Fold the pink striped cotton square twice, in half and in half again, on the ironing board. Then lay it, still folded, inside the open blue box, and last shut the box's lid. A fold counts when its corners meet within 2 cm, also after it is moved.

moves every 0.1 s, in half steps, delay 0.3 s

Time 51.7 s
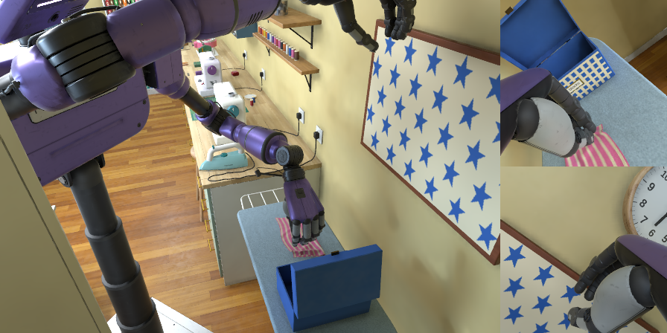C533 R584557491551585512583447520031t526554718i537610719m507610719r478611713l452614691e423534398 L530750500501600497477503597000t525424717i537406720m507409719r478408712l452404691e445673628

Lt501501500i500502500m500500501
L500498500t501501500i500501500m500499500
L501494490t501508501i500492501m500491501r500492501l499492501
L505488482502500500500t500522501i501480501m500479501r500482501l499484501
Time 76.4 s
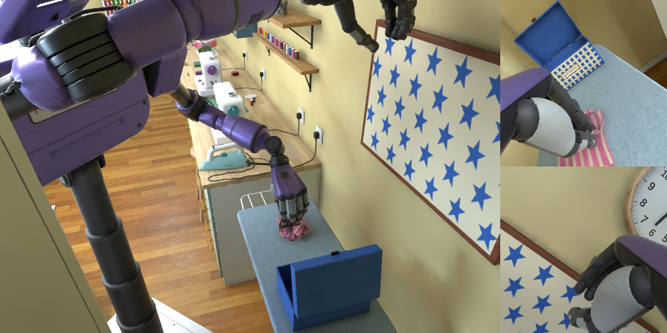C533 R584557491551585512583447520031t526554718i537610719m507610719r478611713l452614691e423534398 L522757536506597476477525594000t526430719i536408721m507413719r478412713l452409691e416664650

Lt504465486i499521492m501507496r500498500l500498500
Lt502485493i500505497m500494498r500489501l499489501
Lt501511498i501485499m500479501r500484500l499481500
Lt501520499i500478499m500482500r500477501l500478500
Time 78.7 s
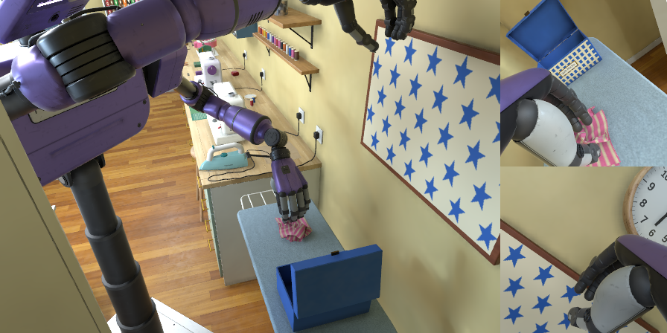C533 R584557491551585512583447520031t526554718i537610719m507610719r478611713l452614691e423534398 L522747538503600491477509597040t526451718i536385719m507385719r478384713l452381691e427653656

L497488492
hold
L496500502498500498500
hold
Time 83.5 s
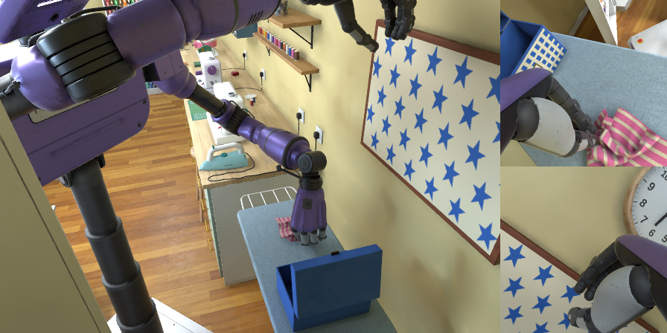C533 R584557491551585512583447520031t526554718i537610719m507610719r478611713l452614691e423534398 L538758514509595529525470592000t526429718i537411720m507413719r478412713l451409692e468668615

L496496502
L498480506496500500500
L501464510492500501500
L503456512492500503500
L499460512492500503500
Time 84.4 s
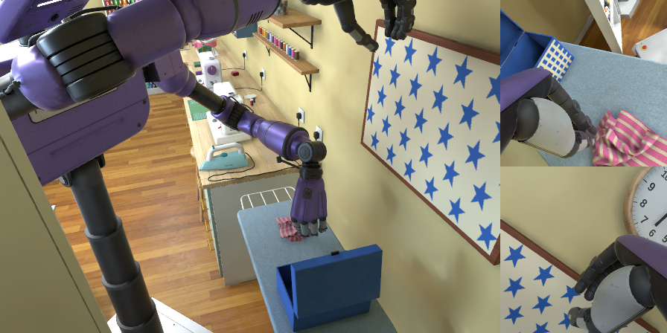C533 R584557491551585512583447520031t526554718i537610719m507610719r478611713l452614691e423534398 L539749515509597522525477594000t525428718i537413719m507416718r478412713l451409692e467665621

Lt501499499i500496500
Li500496500
Li500496500
Lt502490497i500499499m500502499
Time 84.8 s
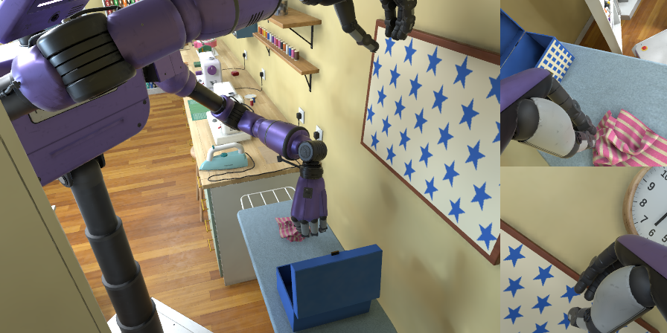C533 R584557491551585512583447520031t526554718i537610719m507610719r478611713l452614691e423534398 L539749515508597523525476594000t525431719i537412720m507409719r478408713l451405692e467665620

Lt502491497i501498499
Lt501496499i501496500m500501500
Lm500499500
Lt501497499m499500500
Lt501499499i500500499m500499500r500498500l500499500
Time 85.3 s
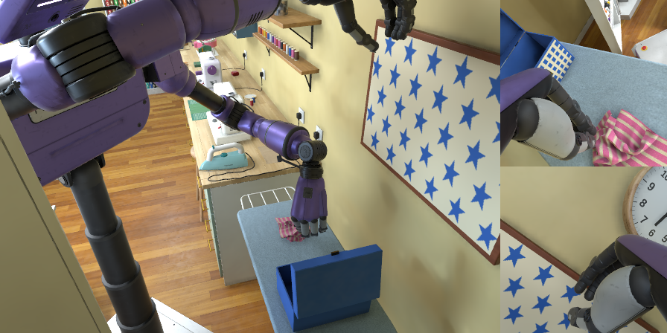C533 R584557491551585512583447520031t526554718i537610719m507610719r478611713l452614691e423534398 L539749515508597523525476594000t525428717i537410720m507410719r478408713l451405692e467665620

L498498500502500500500t501510501i500490501m500489501r500489501l499489501
L498496498504500500500t501523501i501476501m500474501r500474501l500483501
L496496496506500498500t500533501i499472500m500468501r500469501l500470499
L496496496508500497500i499481499m500479500r500480499l501478499
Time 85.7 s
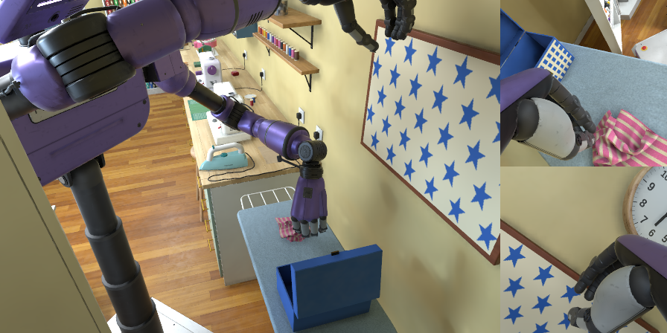C533 R584557491551585512583447520031t526554718i537610719m507610719r478611713l452614691e423534398 L539749515508597523525475594000t526429717i538405720m507407719r478405713l451402692e468665620

L496494496510498497500i499489499m500490499r500491499l501487499
L498492496510498497500l501495500
L496498498508500497500t501500500i500498500m500499500
L498502498506500498500r500499500
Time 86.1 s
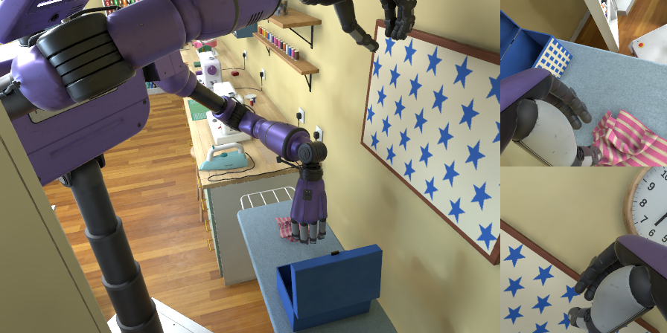C533 R584557491551585512583447520031t526554718i537610719m507610719r478611713l452614691e423534398 L539748514510595529524469592058t526461718i537377719m507376719r478376713l452373691e470665617

L496506498506500498500
L496510500506500498500
L496514502506500498500
L498516502504500498500
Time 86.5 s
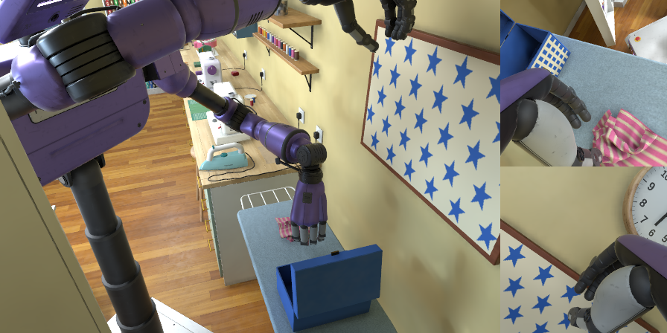C533 R584557491551585512583447520031t526554718i537610719m507610719r478611713l452614691e423534398 L538749514511593535524463590060t526461718i537375719m507375719r478374713l452370692e472665615

L498514502502502498500
L498510504502500498500
L498508504502500500500
L498508502
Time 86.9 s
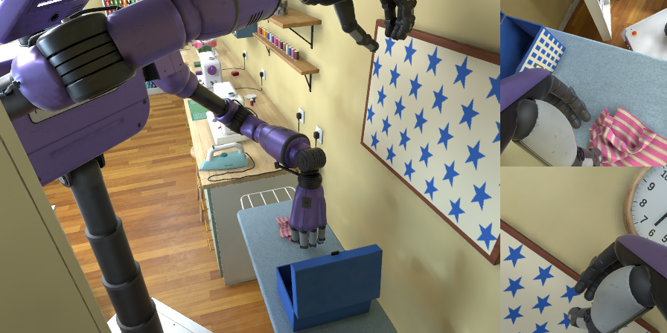C533 R584557491551585512583447520031t526554718i537610719m507610719r478611713l452614691e423534398 L538752514512591539524459588060t526461718i537375719m507375719r478374713l452370692e472666613

L498504500500500498500
hold
hold
hold
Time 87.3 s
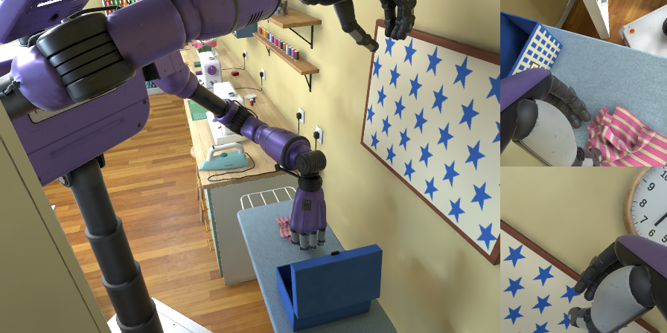C533 R584557491551585512583447520031t526554718i537610719m507610719r478611713l452614691e423534398 L538754515513591540523458588060t526461718i537375719m507375719r478374713l452370692e472667612

L499498516500496500500
L502500532500494500500
L503500540500492500500e500504496
L501498540500492502500
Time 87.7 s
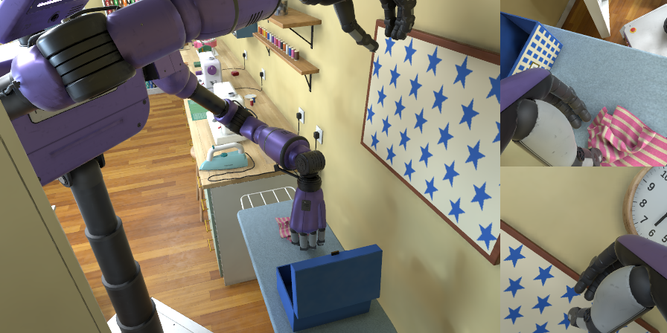C533 R584557491551585512583447520031t526554718i537610719m507610719r478611713l452614691e423534398 L538754516513591540522458588060t526461718i537375719m507375719r478374713l452370692e471667613

L499494536500492500500
L501492536502492500500
L501494536502492500500
L503498538502494500500
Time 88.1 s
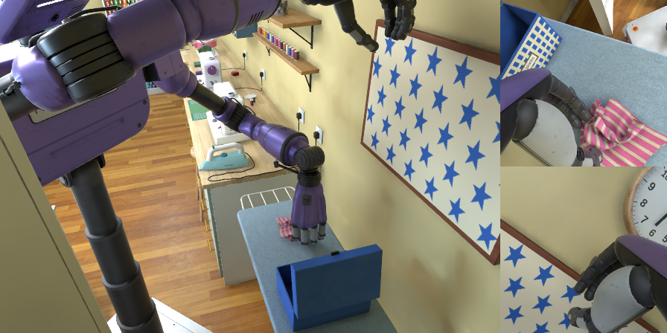C533 R584557491551585512583447520031t526554718i537610719m507610719r478611713l452614691e423534398 L539754524510591540517459590060t526461718i537375719m507375719r478374713l452370692e469665619

L503500538502496500500
L503498538500496500500
L501500534500496500500
L500500530
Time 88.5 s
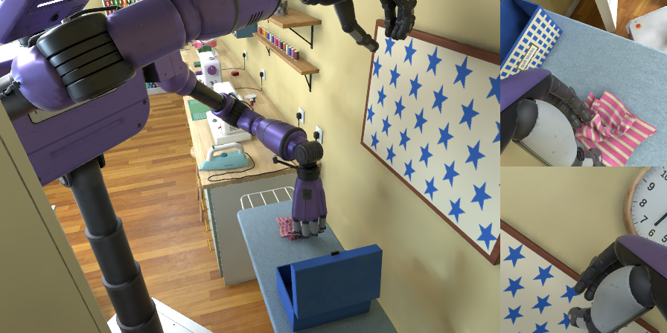C533 R584557491551585512583447520031t526554718i537610719m507610719r478611713l452614691e423534398 L540753532508591541512459590060t526461718i537375719m507375719r478374713l452370692e467662625

L499500518
hold
hold
L498498500502498500500
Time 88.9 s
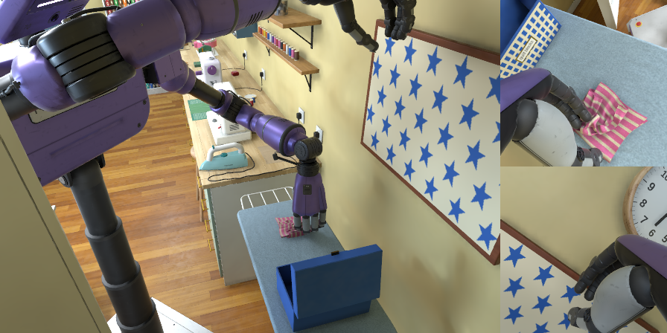C533 R584557491551585512583447520031t526554718i537610719m507610719r478611713l452614691e423534398 L540753537508591540511459591060t526461718i537375719m507375719r478374713l452370692e465659629

hold
L496498502
hold
hold
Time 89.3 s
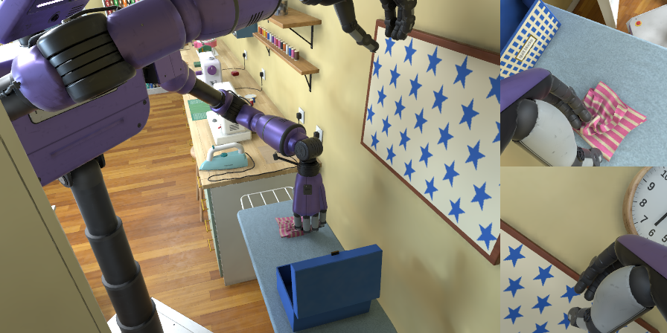C533 R584557491551585512583447520031t526554718i537610719m507610719r478611713l452614691e423534398 L541753537507591541511458590060t526461718i537375719m507375719r478374713l452370692e466660629

hold
L499500514
L500500528
L501500536
L503500536500498500500
L503500536500496500500
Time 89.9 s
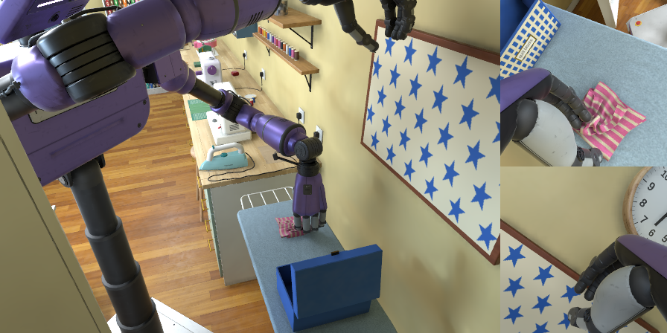C533 R584557490551585512583447520031t526554718i537610719m507610719r478611713l452614691e423534398 L541753539507591541511458590060t526461718i537375719m507375719r478374713l452370692e465659630

L501500534
L500500532502496500500
L500500528502496500500
L497500516
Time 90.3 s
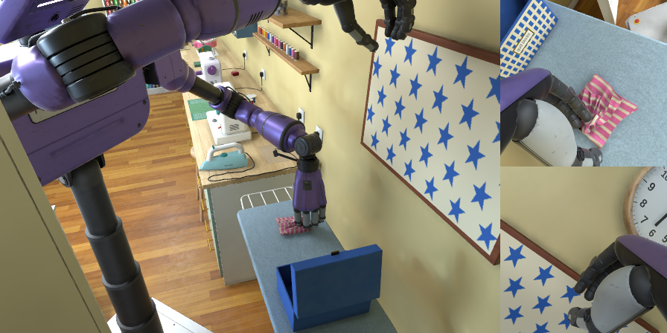C533 R584557491551585512583447520031t526554718i537610719m507610719r478611713l452614691e423534398 L541754546507591541509459591060t526461718i537375719m507375719r478374713l452370692e463655635

hold
hold
hold
L498482498t500491500i500509500m500509500r500509500l500507500
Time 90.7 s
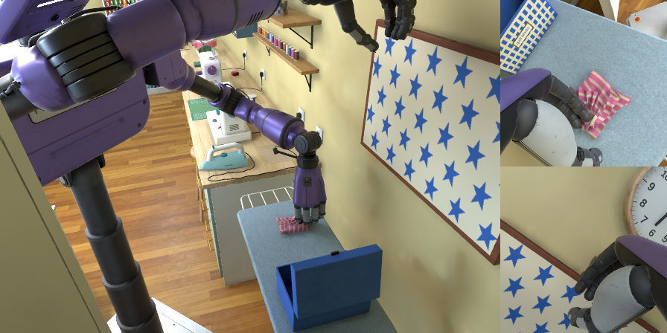C533 R584557491551585512583447520031t526554718i537610719m507610719r478611713l452614691e423534398 L542754551506591541508459591060t526461718i537375719m507375719r478374713l452370692e462654638

L497464492498498500500t500488500i500512500m500512500r500513500l500511500
L502458476494496500500t500488500i500513500m500512500r500513500l500511500
L503466458490494501500t500489500i500513500m500512500r500513500l500512499e519530454
L504478450490492501500t500490500i500511500m500511500r500506500l500513499
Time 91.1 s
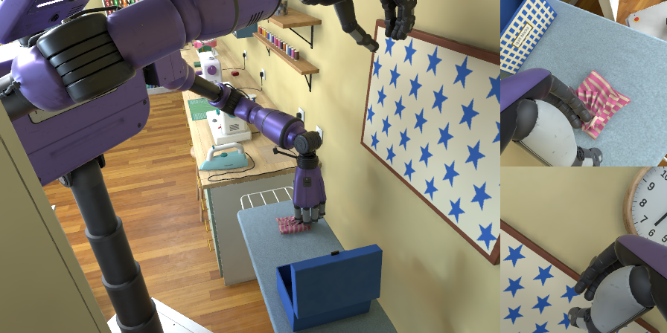C533 R584557491551585512583447520031t526554718i537610719m507610719r478611713l452614691e423534398 L542750549506591541507459591045t526454718i537383720m507383719r478382713l452377692e463653638

L504486448488492501500t500491500i500506500m500506500r500506500l500505500
L504490452488492501500t500496500i500503500m500504500r500504500l500504500
L503490460490492501500t500499499i500502499l500502500
L501492466492494499500t500494498i500505499m500503499
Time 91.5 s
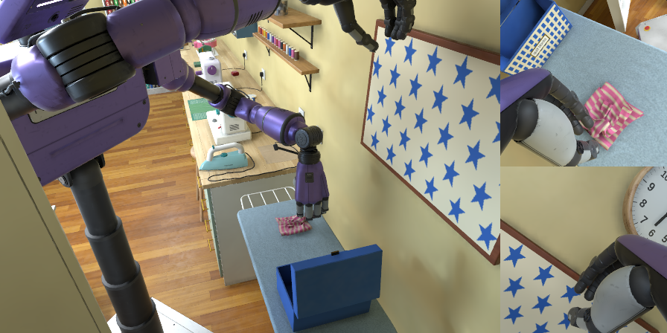C533 R584557491551585512583447520031t526554718i537610719m507610719r478611713l452614691e423534398 L542745540503594535503465594020t527442718i537396720m507396720r478393713l452391691e464656634

L502492474492496499500t500499500i499500500m500500499
L499496486i500499501
hold
Li500499500m500500501
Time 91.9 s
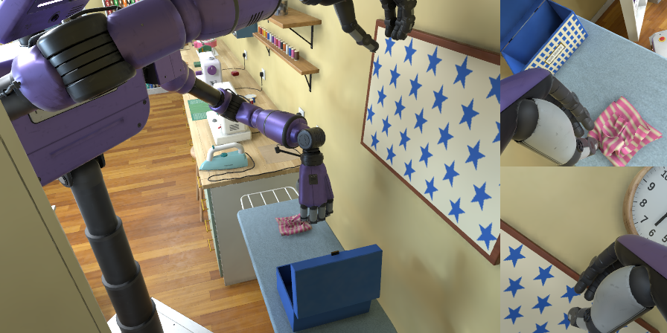C533 R584557491551585512583447520031t526554718i537610719m507610719r478611713l452614691e423534398 L544744530501596529499471596011t527437717i537400719m507399719r478397713l452393691e464660630

L496498502
L496498502498498498500t500504500i500496499m500496500r500496500l500496500
L496498502498490494500t500508500i500492500m500492500r500492500l500492500
L494500504497480492500
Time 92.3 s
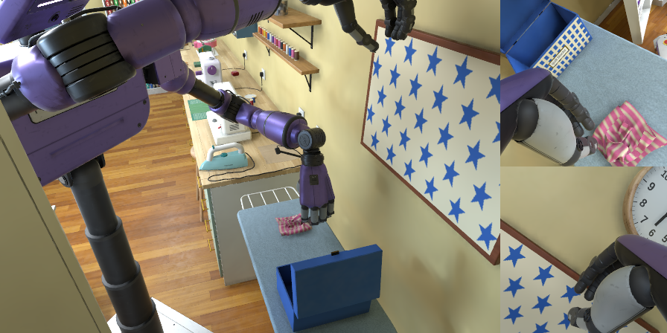C533 R584557491551585512583447520031t526554718i537610719m507610719r478611713l452614691e423534398 L544744529501596527499473596014t527438718i537398720m507398719r478397713l452393691e464660630

L492502507497472488500
L492502507497468486500
L492502507497468486500
L492502507497468486500e463536485
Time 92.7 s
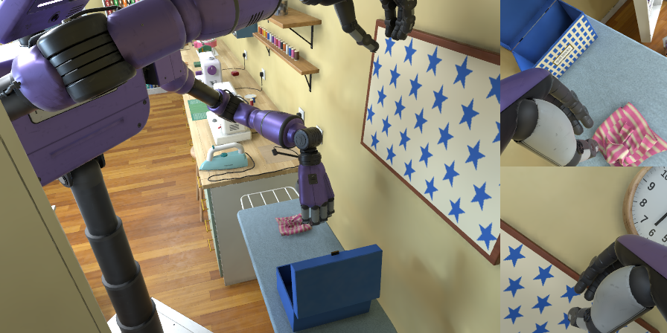C533 R584557491551585512583448520031t526554718i537610719m507610719r478611713l452614691e423534398 L543743529502597526487475596029t526446718i537391719m507390719r478389713l452385691e458661634

L492502507497468486500
L490502505497468486500
L492502505497468486500
L490504505499466486500
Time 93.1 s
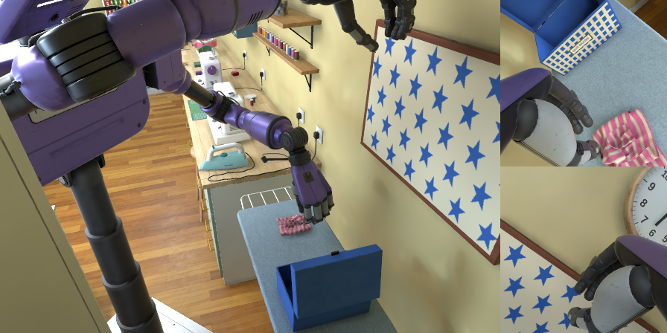C533 R584557491551585512583448520031t526554718i537610719m507610719r478611713l452614691e423534398 L543744530506597523459481589030t526446718i537390720m507390720r478389713l452385691e446666637

L492504505499466486500
L490502503499468486500
L492502503501468486500
L490504503501468486500
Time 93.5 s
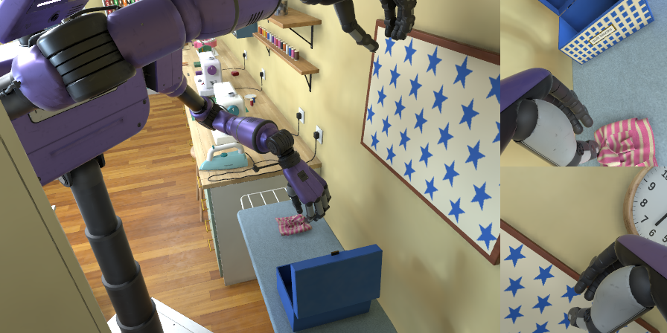C533 R584557491551585512583448520031t526554718i537610719m507610719r478611713l452614691e423534399 L542744531510597521435490575030t526446718i537390720m507390720r478389713l452385691e431674634

L492502501499468486500
L492502501499468486500
L492504501501468486500
L492504501501466486500
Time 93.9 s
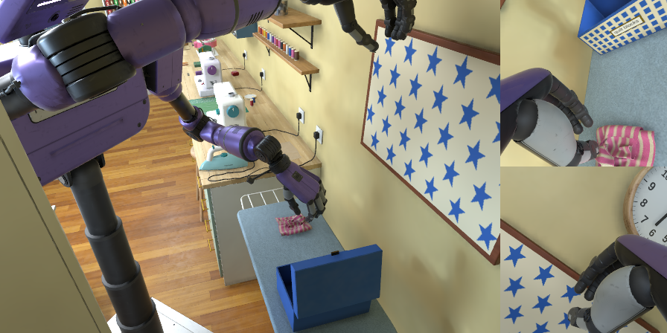C533 R584557491551585512583448520031t526554718i537610719m507610719r478611713l452614691e423534399 L541745532514597521417500556030t526446718i537390720m507390720r478389713l452385691e416685624

L492502501499466486500
L492502501499468486500
L492504501499468488500
L494504500499468488500
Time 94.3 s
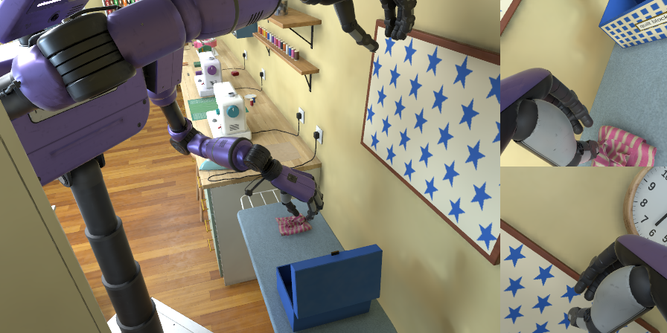C533 R584557491551585512583448520031t526554718i537610719m507610719r478611713l452614691e423534399 L540745533518596523406510532030t526446718i537390720m507390720r478389713l452385691e402694609

L494502500501470488500e502524428
L494502500501472488500e527514456
L494508500501476490500e538510475
L496516500501482492500e543508483
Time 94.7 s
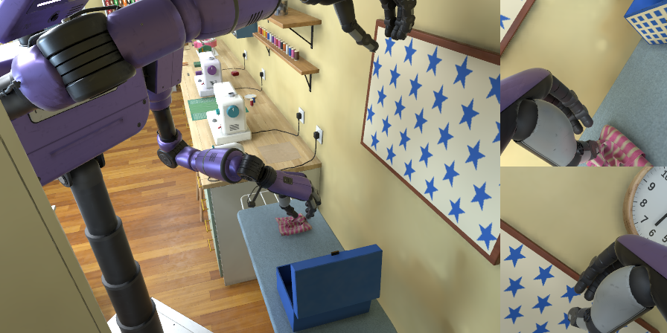C533 R584557491551585512583448520031t526554718i537610719m507610719r478611713l452614691e423534399 L539746533521595525402520507030t526446718i537390720m507390720r478389713l452385691e392699595

L496530500503490492500e533506485
L496540498506498494500
L496538498506504496500
L496528500504504496500
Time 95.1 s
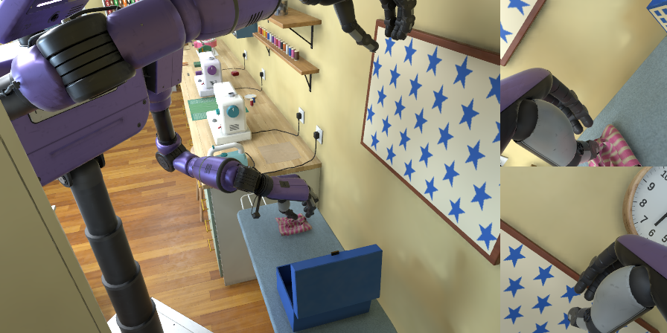C533 R584557491551585512583447520031t526554718i537610719m507610719r478611713l452614691e423534398 L539748534525592529405529490030t527446718i537390720m507390720r478389713l452385691e394700594

L496516500502502498500
hold
hold
hold
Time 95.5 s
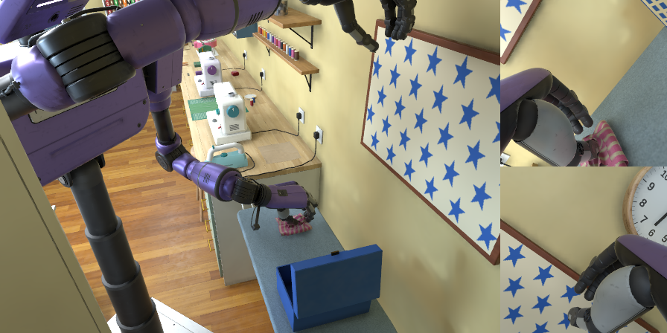C533 R584557491551585512583447520031t526554718i537610719m507610719r478611713l452614691e423534398 L539755534529590532406534492030t527446718i537390720m507390720r478389713l452385691e392700594

L502500504500500498500t500495500i500505500m500506500r500506500l500505500
L504502506
L505502508498500502500t500495500i500506500m500506500r500506500l500505500
L505500508498500506500t500496500i500506500m500506500r500506500l500505500
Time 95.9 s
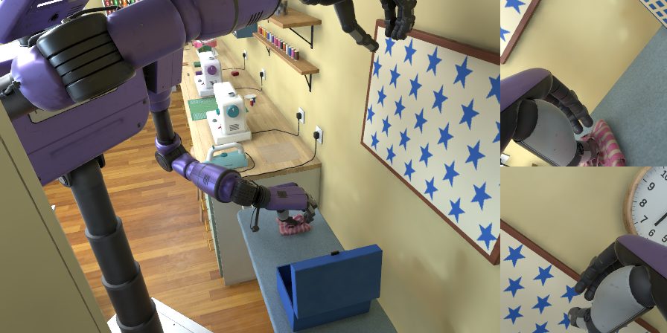C533 R584557491551585512583447520031t526554718i537610719m507610719r478611713l452614691e423534398 L539756534530590532406534492030t527446718i537390720m507390720r478389713l452385691e392699594

L504500506499498510500t500496500i500506500m500506500r500506500l500505500
L502502506497496512500t499496500i500506500m500506500r500506499l500505500
L500500504497494514500t499496500i500506500m500506500r500506499l500505500
L498500502497494514500t500496500i500506500m500506500r500506500l500505500
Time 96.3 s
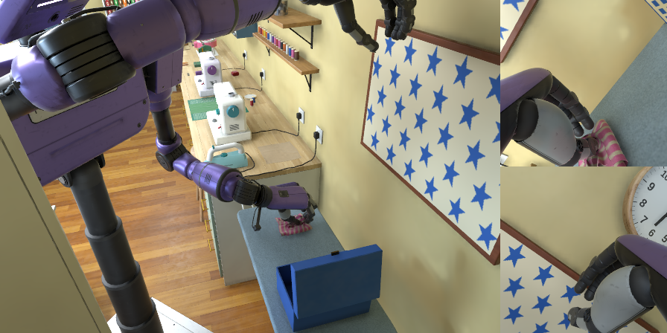C533 R584557491551585512583447520031t526554718i537610719m507610719r478611713l452614691e423534398 L541756535527591532405531492015t527439718i537398720m507399720r478398713l452393691e395700594

L496500500497496514500t500496500i500506499m500506499r500505500l500505500
L496500500499496512500t500495500i500507499m500506499r500505500l500505500
L496498500499498508500t500495500i500506500m500505500r500505500l500505500
L496500500500498504500t500495500r500504500l500505500
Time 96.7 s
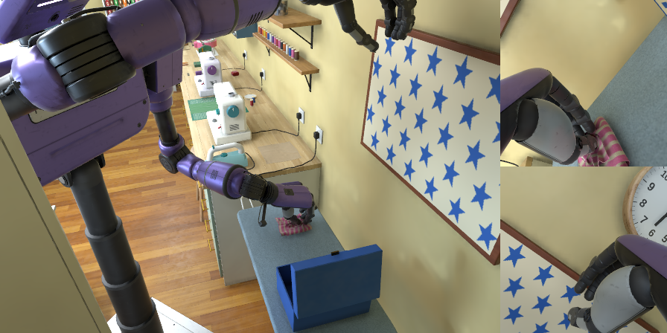C533 R584557491551585512583447520031t526554718i537610719m507610719r478611713l452614691e423534398 L540757536515594530403520487002t526434718i537406720m507406720r478405713l452399691e399701590

L498498502500500502500t500493499m500502500l500505500
Lt500497499
Lt502484495i499510496m500504498
Lt503472490i498517494m501507497
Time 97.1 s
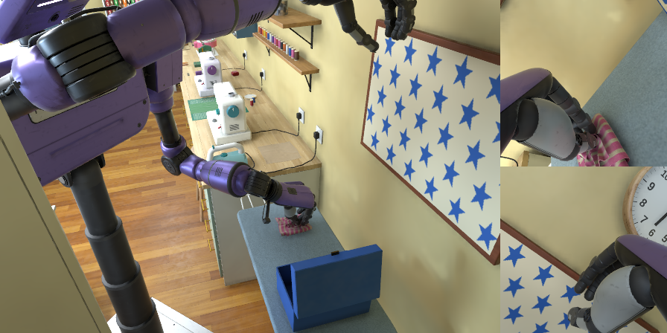C533 R584557491551585512583447520031t526554718i537610719m507610719r478611713l452614691e423534398 L539758535509595530402514486000t526432719i537409721m507412719r478411713l451407691e401701588

Lt505462485i498522491m501509496
hold
hold
Lt505466486
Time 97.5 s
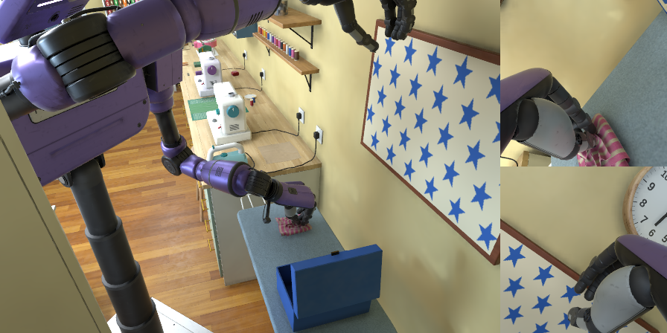C533 R584557491551585512583447520031t526554718i537610719m507610719r478611713l452614691e423534398 L540758535509595529402514486000t525429718i537409721m507414719r478412713l451408691e401701588

Lm501508495
L498496504498498500500
L501480514486498501500e520498502
L502466524476498502500t506471488e516494521
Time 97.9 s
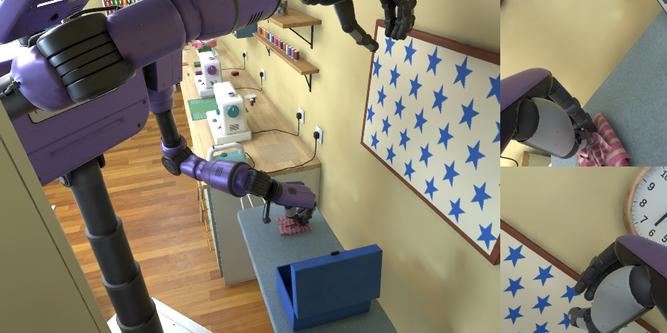C533 R584557491551585512583447520031t526554718i537610719m507610719r478611713l452614691e423534398 L540758535509595530402514486000t524424716i538409721m507415719r478412713l451408691e401701588

L504466532470500502500
L504476532470500502500
L506480530472498502500
L504486526476498500500
